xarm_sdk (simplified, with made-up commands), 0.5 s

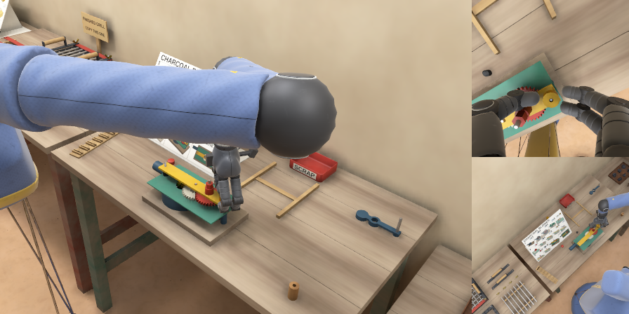R 561 -351 99, 0 0 -100, -41 -91 0, 35, tips 0 -30 159, 15 28 160, -15 28 161. Base. Camera -59 -1086 889, 55 62 -56, 76 -65 4
arm.set_servo_cartesian([561.3, -351.4, 98.5, 179.9, 0.0, -24.4])
arm.set_gripper_position(196)
arm.move_thumb(0.0, -29.6, 159.0)
arm.move_index(15.2, 28.1, 160.4)
arm.move_middle(-15.2, 28.2, 160.5)
base.move(0.0, 0.0, 0.0)

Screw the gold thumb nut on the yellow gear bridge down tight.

arm.set_servo_cartesian([561.1, -351.3, 99.2, 180.1, -0.2, -24.6])
arm.set_gripper_position(128)
arm.move_thumb(0.0, -22.6, 159.0)
arm.move_index(15.2, 23.1, 160.4)
arm.move_middle(-15.2, 22.2, 160.5)
